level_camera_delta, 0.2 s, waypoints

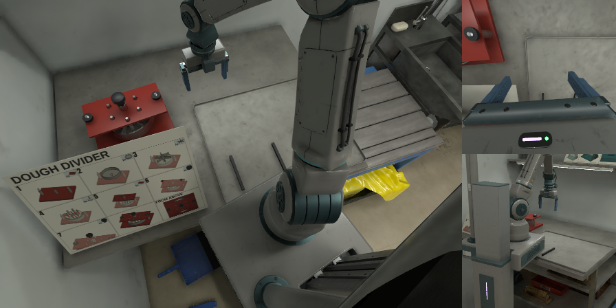R -63 606 543, 0 100 0, 91 0 41, 109. Base. Camera 809, 2 90 43, 100 -2 0

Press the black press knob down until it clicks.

R501500501500500500500 B500500500
